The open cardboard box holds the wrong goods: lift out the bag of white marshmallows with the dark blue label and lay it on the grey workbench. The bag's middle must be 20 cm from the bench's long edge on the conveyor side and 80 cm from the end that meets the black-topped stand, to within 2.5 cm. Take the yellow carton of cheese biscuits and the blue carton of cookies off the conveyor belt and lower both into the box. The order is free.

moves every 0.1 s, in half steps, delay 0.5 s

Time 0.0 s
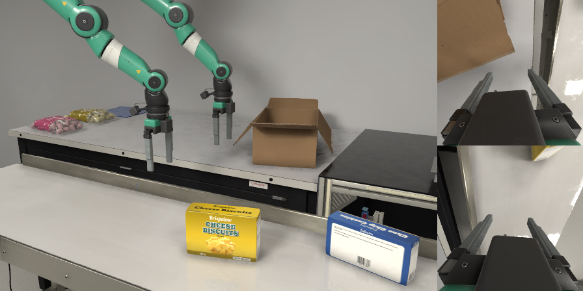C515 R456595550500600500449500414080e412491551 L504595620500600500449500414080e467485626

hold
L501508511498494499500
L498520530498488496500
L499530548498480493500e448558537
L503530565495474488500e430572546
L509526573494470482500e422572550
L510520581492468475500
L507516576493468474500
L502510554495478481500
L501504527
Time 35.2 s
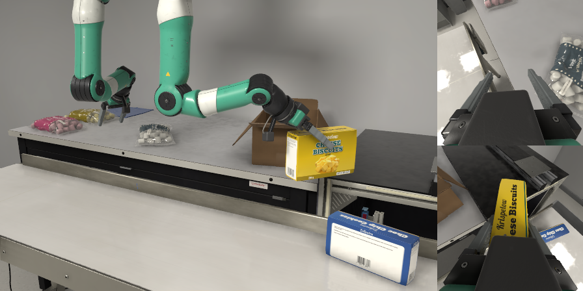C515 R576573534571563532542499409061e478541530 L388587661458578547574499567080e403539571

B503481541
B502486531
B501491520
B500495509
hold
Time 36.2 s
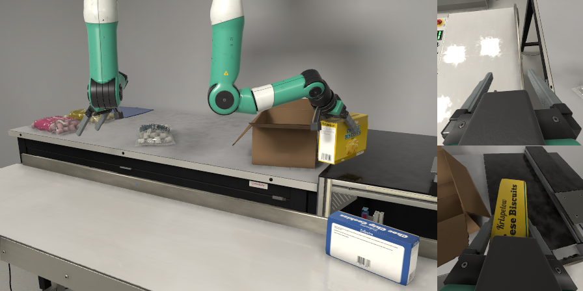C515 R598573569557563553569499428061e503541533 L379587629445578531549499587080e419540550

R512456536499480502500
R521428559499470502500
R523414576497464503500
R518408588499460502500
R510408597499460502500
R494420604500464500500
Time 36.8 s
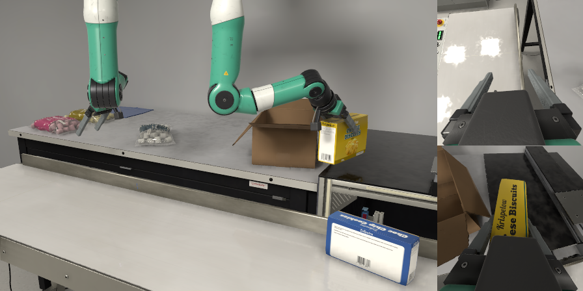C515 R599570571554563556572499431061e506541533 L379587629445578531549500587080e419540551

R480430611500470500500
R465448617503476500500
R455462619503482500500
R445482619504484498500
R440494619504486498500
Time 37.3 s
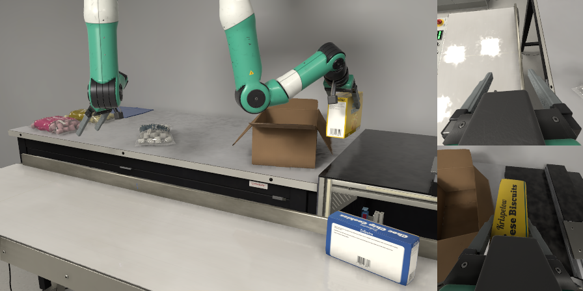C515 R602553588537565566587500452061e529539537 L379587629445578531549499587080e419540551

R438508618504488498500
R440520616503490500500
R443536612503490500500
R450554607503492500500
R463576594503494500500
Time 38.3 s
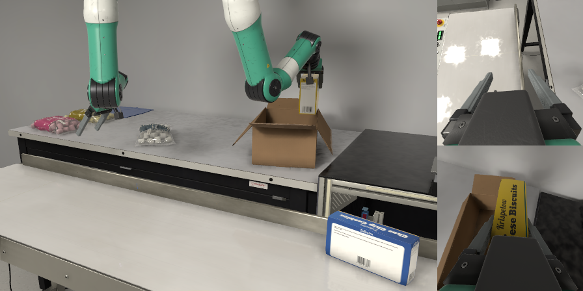C515 R581553641520563575597500474061e531536554 L379587629445578531549500587080e419540550

R501592496
R501578496
R503560497
R503544497
R501524496
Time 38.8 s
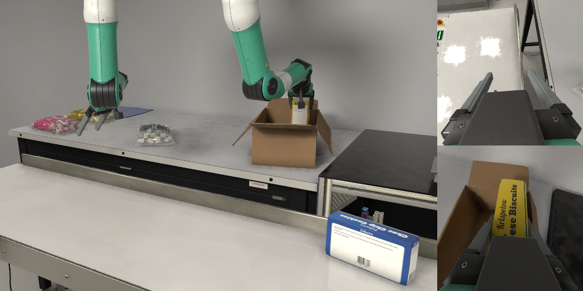C515 R579577649519563575597500475061e529536555 L379587629445578531549500587080e419540550

hold
hold
R501502498
hold
hold
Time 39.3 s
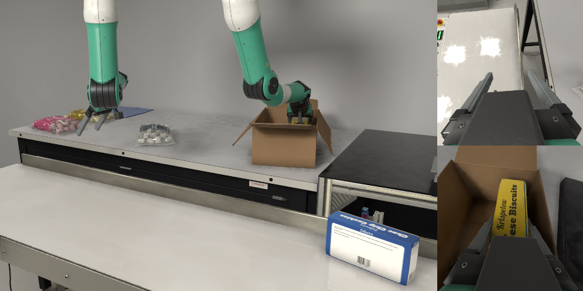C515 R579590648519563575597500475061e530535556 L379587629445578531549500587080e419540551

R500502500500500500514
R500500500
R500498500
hold
R500498500
hold
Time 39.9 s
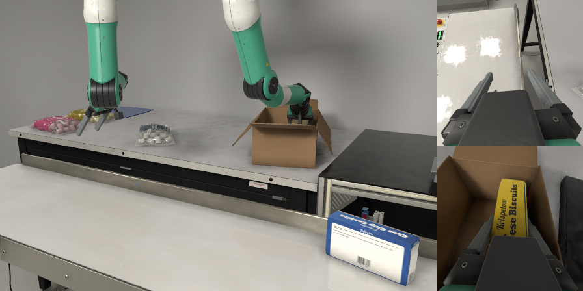C515 R579590648519563576597500475066e530536556 L379587629445578531549500587080e419540551

hold
R500472500
R500440500
R500402500
R504384498
R528390479503504500500
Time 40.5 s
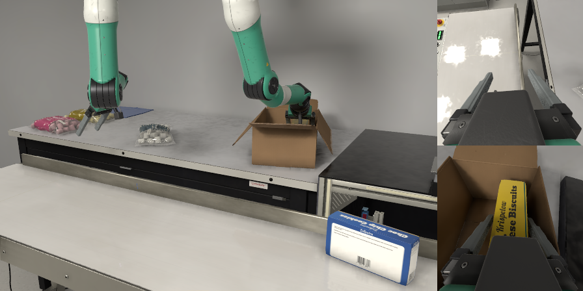C515 R579590648519563576597500475075e530536556 L379587629445578531549500587080e419540551

R557412454504508498500
R583450426508512496500
R593480411511514496505
R595506402512518495500
R591518397512520495500
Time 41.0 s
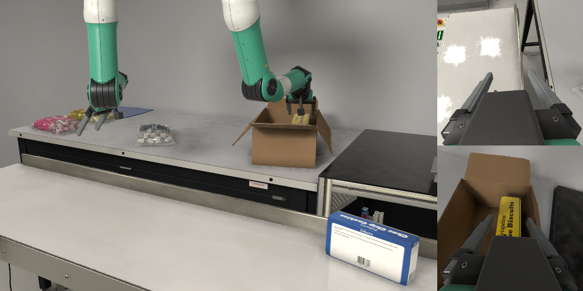C515 R581571647520562576597500475075e529536554 L379587630445578531549500587080e419540551

R585530391512524495500
R576536387514528493500
R566544383514532493500
R556548380515534492500
R546552377515538492500
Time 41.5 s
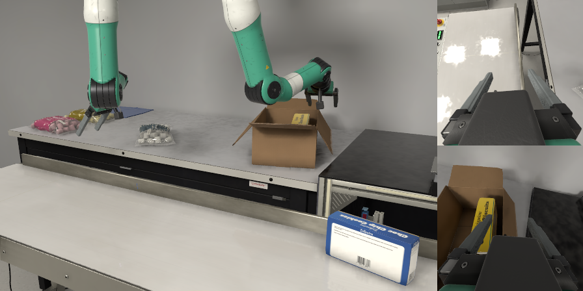C515 R601566626532555577593499462080e531538546 L379587630445578531549499587080e419540551

R537554375513542490500
R525554380513544490500
R515552385512546492500
R507548391509548492500
R503544396508548494500
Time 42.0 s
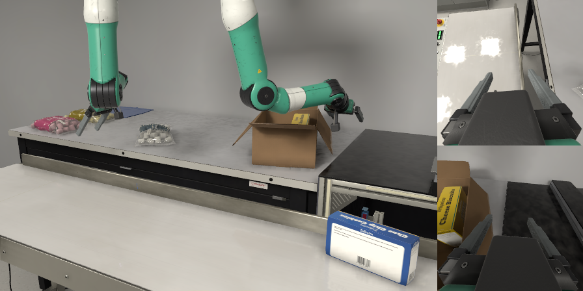C515 R615576599553544573581500441080e525540538 L379587629445578531549500587080e419540551

R498540399504548495500
R494538401503548500500
R487534403499548502500
R483530408497548503500
R484526419496542505500
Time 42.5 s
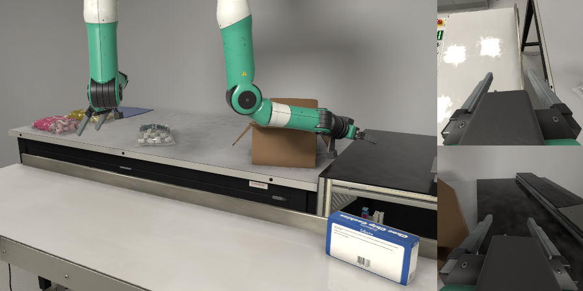C515 R617586577575535555559501419080e514541534 L379587629445578531549500587080e419540551

R485520433496536505500
R492510457496522502500
R495502481497512500500
hold
hold
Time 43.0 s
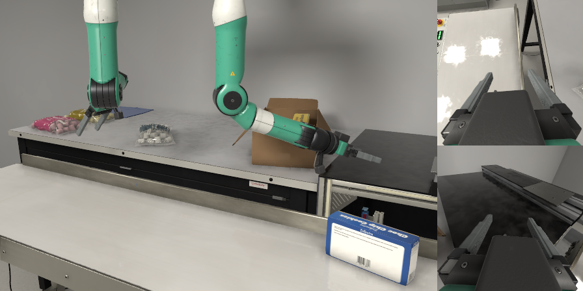C515 R614593556590536526527502404080e506541532 L379587629445578531549500587080e419540551

R500500500
hold
hold
R500500484497506500500
R501500464493514499500
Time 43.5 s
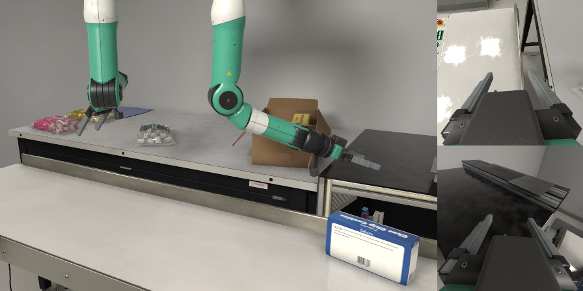C515 R613594550591537516517500401080e504541532 L379587629445578531549500587080e419540551

R499498439488524498500
R494496420487532497500
R487496409488538498500
R483496405492542501500
R479500404497544503500
R473504404501544506500
R467508405505542509500
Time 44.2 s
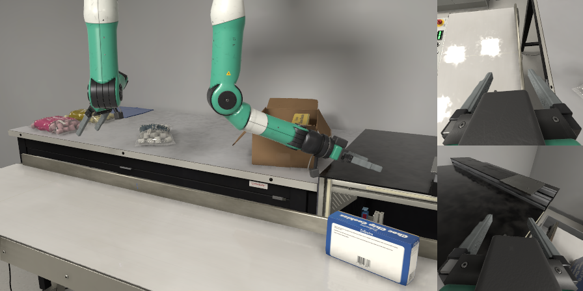C515 R613594539593537500502494400080e503541532 L379587629445578531549500587080e419540551

R465510408507540511500
R461514413511540512500
R458516416513540513500
R455518416514538514500
R453518416516538516500
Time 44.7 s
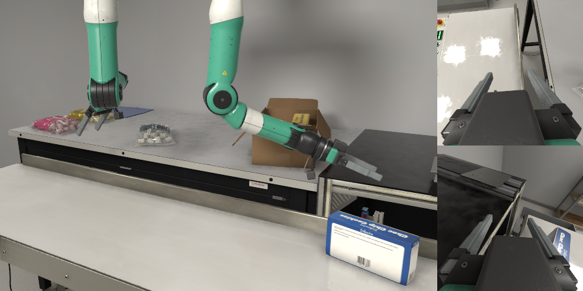C515 R608594520588539473474492404080e500541532 L379587629445578531549500587080e419540551

R450520417516536516500
R449520418517536514500
R454516428514532512500
R462512442512528510500
R475508464508518506500
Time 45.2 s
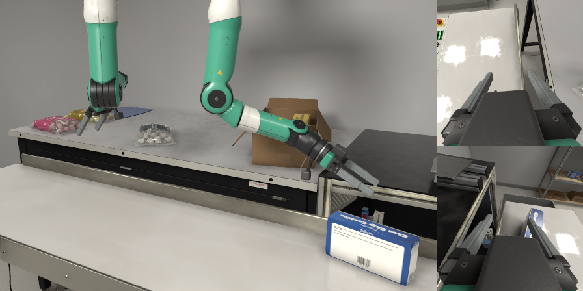C515 R598598501572551454448497415080e498540534 L379587629445578531549500587080e419540551

hold
R497502495
hold
hold
R516512490499500502497
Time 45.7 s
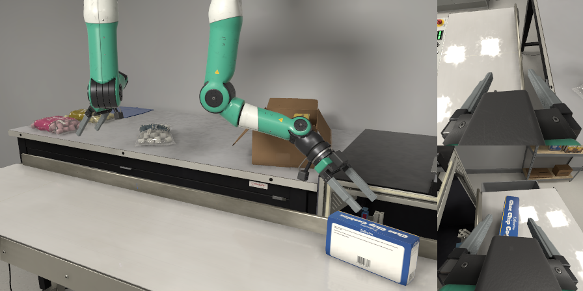C515 R589601487556562445430500429080e499540537 L379587629445578531549500587080e419540551

R533530483
R539556478
R531574482500500500497
R515580492
R507572498500500500497
R502558501
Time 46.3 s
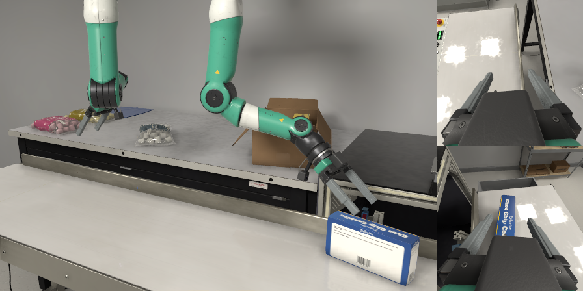C515 R590604485555563445429500429077e503541536 L379587630445578531549500587080e419540551

R500544503502500501500
R499530502
R499520502
R499512502
R500506503500500500503
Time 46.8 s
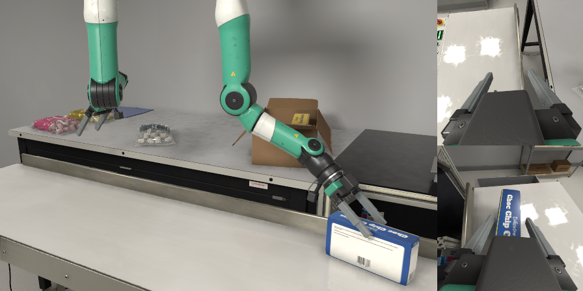C515 R595618482555562444429499429071e516541532 L379587629445578531549500587080e419540551

hold
R500500500500500500497
hold
R500500500500500500497
R500500500
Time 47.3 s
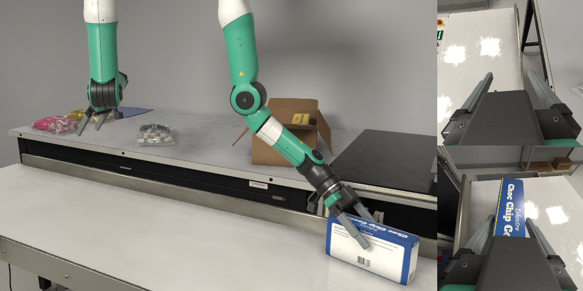C515 R594623483555563445429500429071e520541531 L379587629445578531549500587080e419540551

R500500500500500500497
R500500500500500500497
hold
R500500500500500500497
R500500500500500500497
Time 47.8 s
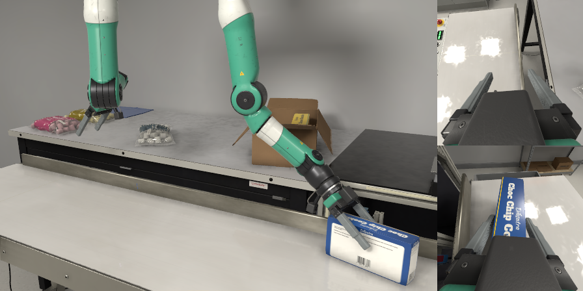C515 R594623483555563445429500430069e520541531 L379587629445578531549500587080e419540551

hold
R500500500500500500497
hold
hold
R500500500500500500497
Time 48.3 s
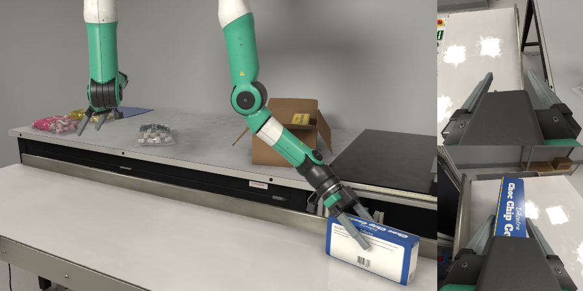C515 R594623483555563445429500430068e520541531 L379587629445578531549500587080e419540551

hold
R500500500500500500497
hold
R500500500500500500497
hold
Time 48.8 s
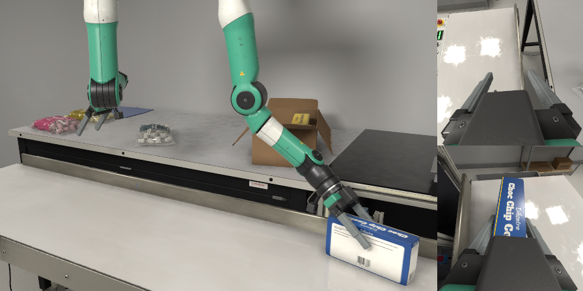C515 R594623483555563445429500430059e520541531 L379587629445578531549500587080e419540551

hold
hold
R498494499
R500488497
R500476497
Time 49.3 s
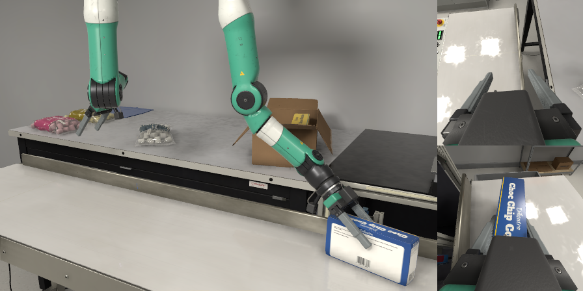C515 R595623483555563445429500429054e520541531 L379587629445578531549500587080e419540551

R501466498
R500448500
R500434500
R502414501
R502402501
R502404501
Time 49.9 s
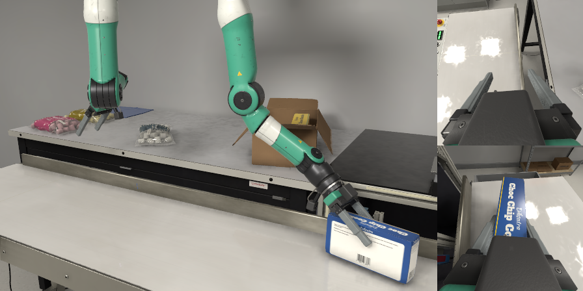C515 R594620483555563445429500430054e517541532 L379587629445578531549500587080e419540551

R503420500
R501450498
R501476498
hold
hold
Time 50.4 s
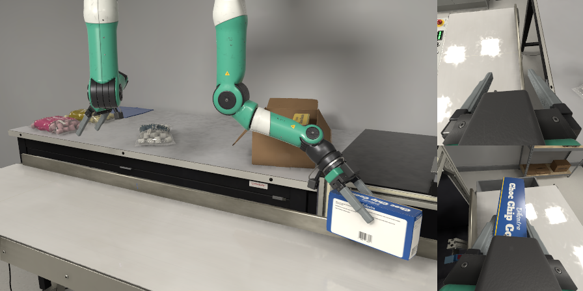C515 R594602483554563445429500430054e506541535 L379587630445578531549500587080e419540551

hold
hold
hold
R501498498
hold
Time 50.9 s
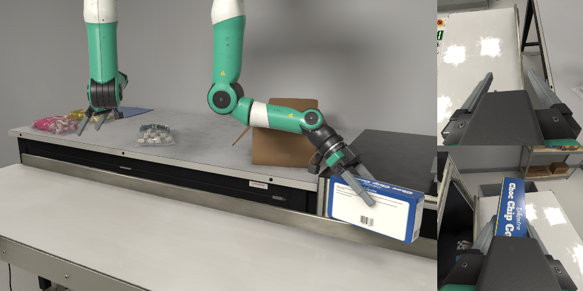C515 R594596483555563445429500429054e505541535 L379587629445578531549500587080e419540551

R500498497
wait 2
R500500500
hold
R500494500 L500496500
R500482500e500482500 L500482500e500482500
R500464500e500464500 L500466500e500464500
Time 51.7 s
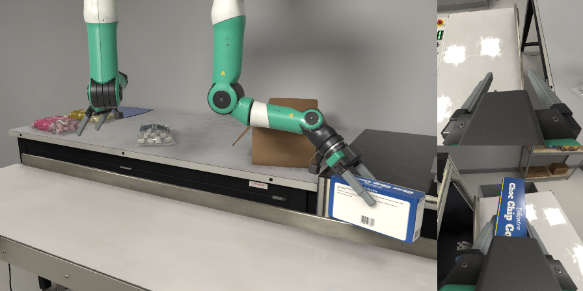C515 R594596483555563445429500430054e505541535 L379587629445578531549500587080e419540551

R502454501e503450500 L500454500e500450500
R503456500e503454500 L500458500e500454500
R500470500e503470500 L500472500e500470500
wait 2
R500500500
hold
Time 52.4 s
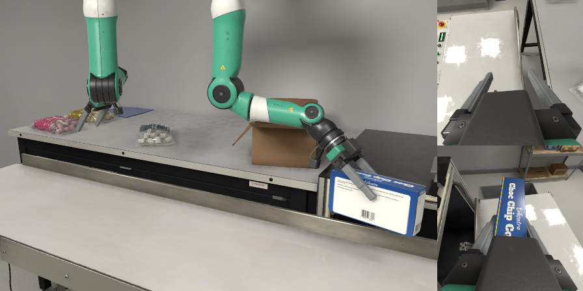C515 R595589483555563445429500430054e505534535 L379580630445578531549499587080e419533551

hold
R502498504500498500500
R509492526500490500500
R522486555502480501500
R536478588502468501500
R546474611502460501500
R548470623500454500500
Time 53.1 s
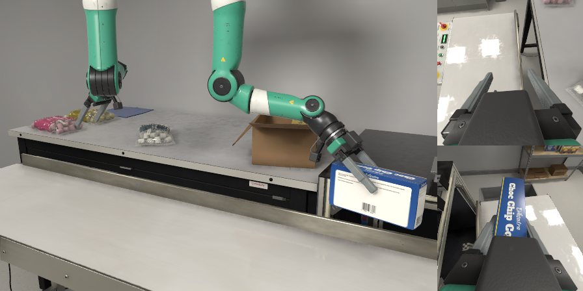C515 R595587483555563445429500429054e505532535 L379579630445578531549500587080e419531551

R549468629500452500500
R549466632500452500500
R548466633500452500500
R545466636501452498500
R542466637501454498500
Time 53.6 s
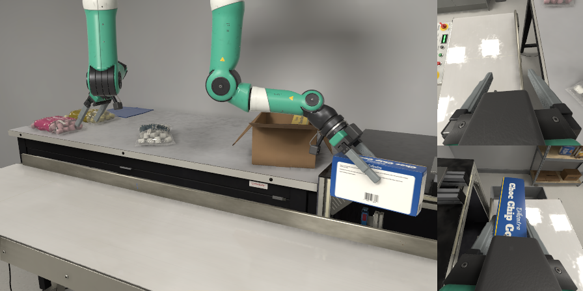C515 R601584498564564457444499417054e502532534 L379579630445578531549500587080e419531551

R542464637501454498500
R541462635501454498500
R539460637501456496500
R534460638501456496500
R531458638502458494500
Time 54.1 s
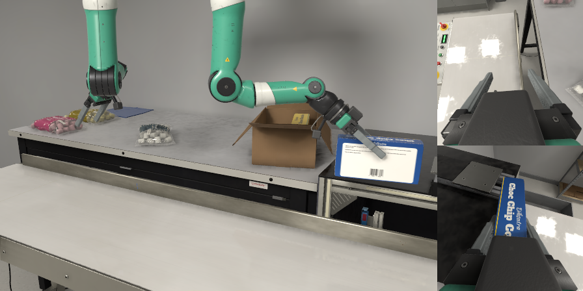C515 R611577527575564481477499403054e505533532 L379579630445578531549500587080e419531551

R528456638502458494500
R524454637502460491500
R518452638502460491500
R511450637503462490500
R504448636505462491500
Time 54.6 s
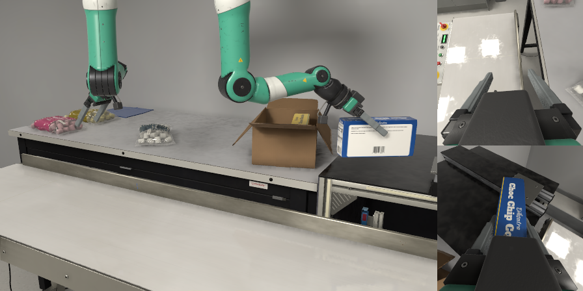C515 R620569557578562507509499400054e515533534 L379579630445578531549500587080e419531551

R494448635506464490500
R482448634506464492500
R465456632506466492500
R449464630504468495500
R432476623503468497500
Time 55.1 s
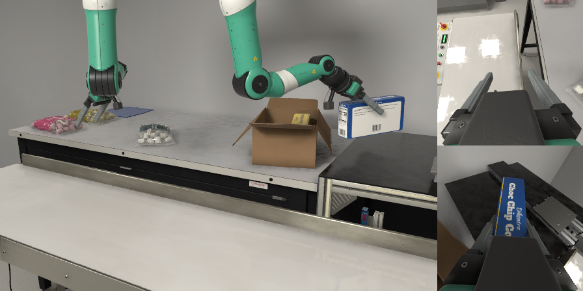C515 R625559587576557531538499408054e525531541 L379579630445578531549499587080e419531551

R420486615501470498500
R406496607501470498500
R397502599500470500500
R389508590500468503500
R385512581499466502500
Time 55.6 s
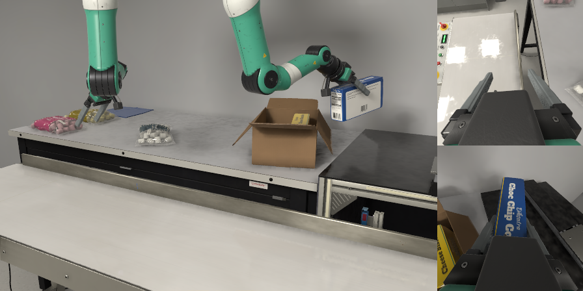C515 R617549618567552553562499422054e529529548 L379579630445578531549500587080e419531551

R379516573499466502500
R372520566497464503500
R370524556496462505500
R371532546495460503500
R382556535493460502500
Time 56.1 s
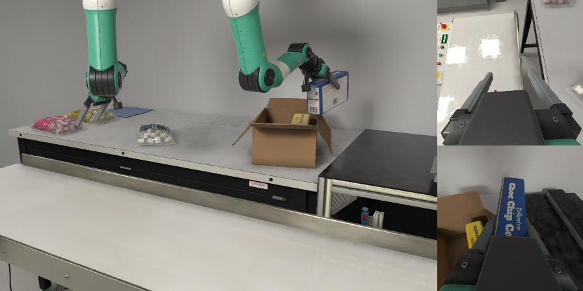C515 R597549638555552565577499436054e525529551 L379579630445578531549500587080e419531551

R401584522492462504500
R435610509492472504500
R466622503492482504500
R488624498492492504500
R498614496493498502500
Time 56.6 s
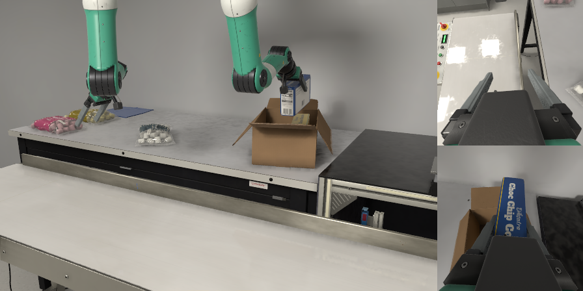C515 R569554652534555576591499459054e520530551 L379579630445578531549500587080e419531551

R501596496493500502500
R501578496
R501556498494500501500
R503540497
R501522498
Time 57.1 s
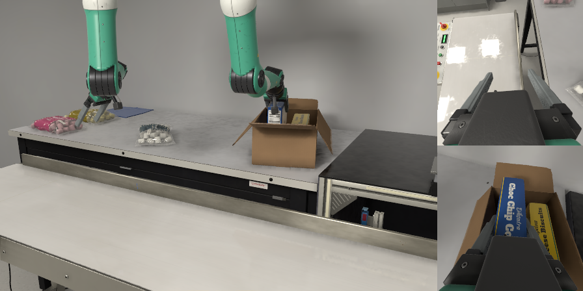C515 R558579654520560577597500475054e521530552 L379579630445578531549500587080e419531551

hold
hold
hold
hold
hold
